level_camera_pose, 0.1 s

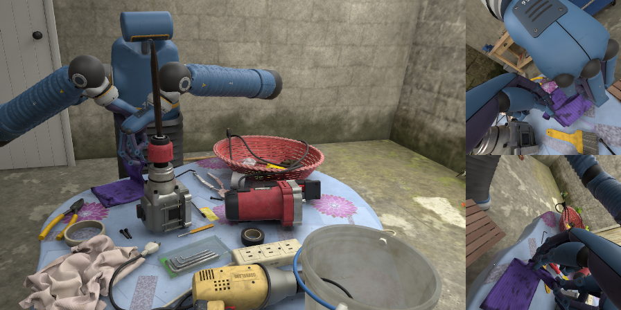R -285 365 908, 2 99 -16, 79 8 61, 0, tips 14 35 143, 24 47 141, 6 47 141, -9 36 58. L -234 365 839, -2 100 3, 80 0 60, 2, tips 14 -32 144, 23 -49 142, 6 -49 141, -9 -36 58. Camera 1203, 2 38 93, 100 -4 0
R429591477502599484579508561000t500500500i500500500m500500500r500500500 L441591460498600503580500560002t500500500i500500500m500500500r500500500

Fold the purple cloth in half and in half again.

R423595473502599484579509561000t502522497i497492496m499492497r500499500 L436595456498600503580500560000t502478497i499509496m499509496
